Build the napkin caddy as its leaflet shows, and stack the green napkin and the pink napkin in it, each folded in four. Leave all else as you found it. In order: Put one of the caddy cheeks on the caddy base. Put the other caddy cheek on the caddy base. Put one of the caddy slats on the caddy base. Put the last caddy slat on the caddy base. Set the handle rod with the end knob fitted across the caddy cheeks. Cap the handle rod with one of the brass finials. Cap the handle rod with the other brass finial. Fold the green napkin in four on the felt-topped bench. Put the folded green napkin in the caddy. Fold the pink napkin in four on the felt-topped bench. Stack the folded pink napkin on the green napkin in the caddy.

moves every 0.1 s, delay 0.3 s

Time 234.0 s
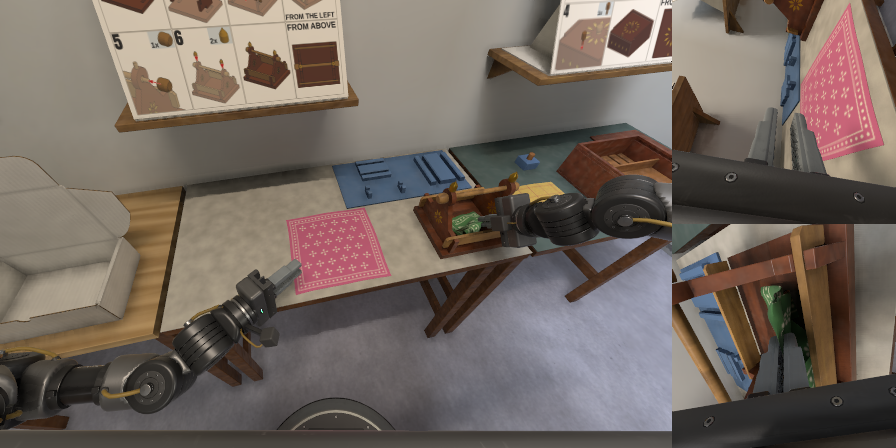C550 R594631368485576563517564426003e648551287 L480625331565511575493599492016e373615272 E500550

R500496499
R500490498
R501483498
R501479498
R500476498
R499475497
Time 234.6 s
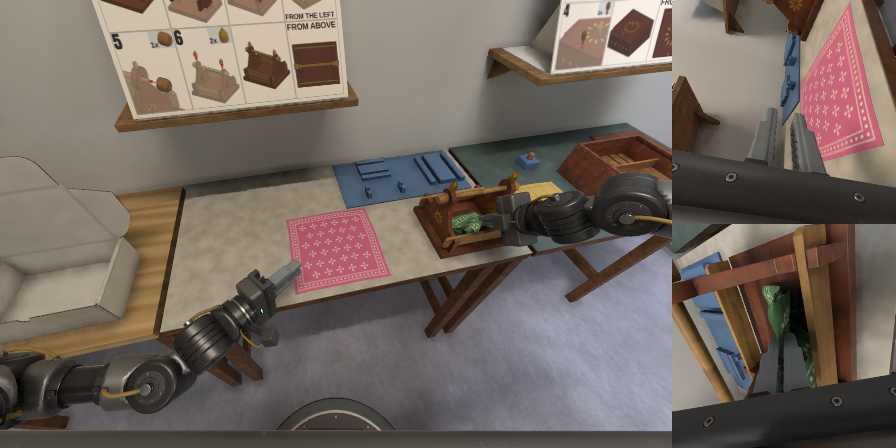C550 R594630368485577563518564425003e648551287 L480625331565511575493599492016e373615272 E500550

R500474495
R501473492
R503473491
R503474490e504487489
R503479486
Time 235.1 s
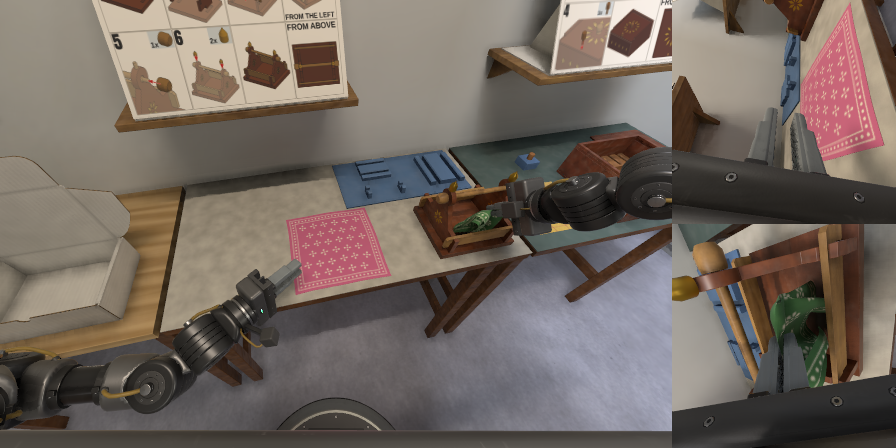C550 R594617366485576563517564426003e650545283 L480625331565510575493599492016e373615272 E500550

R504485482
R505492478
R505498476
R505506477
R505511480
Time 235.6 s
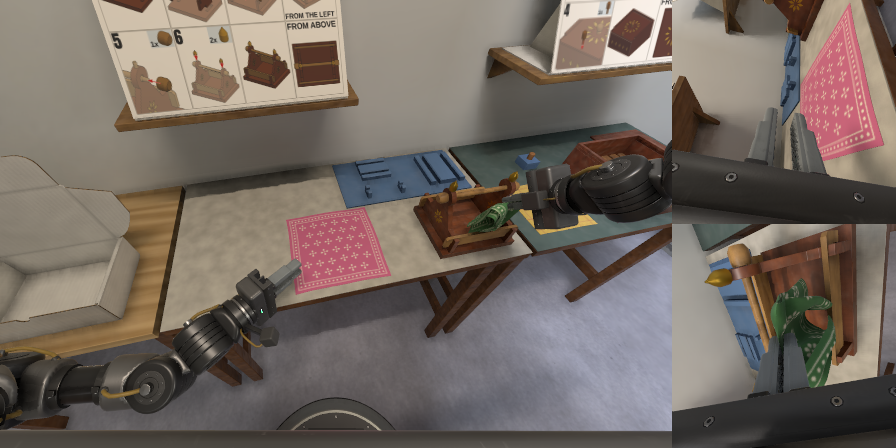C550 R596606359486576563518564426003e653541275 L480625331565510575493599492016e373615272 E500550

R504516485
R503519489
R502518492
R500514494
hold
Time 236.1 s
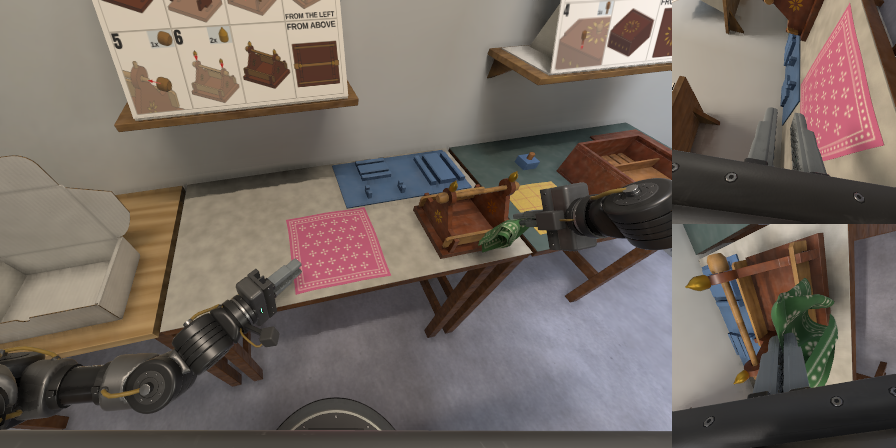C550 R598610349486577563517564426003e656546267 L480625332565511575493599492016e373615272 E500550

hold
R500500500
hold
hold
hold
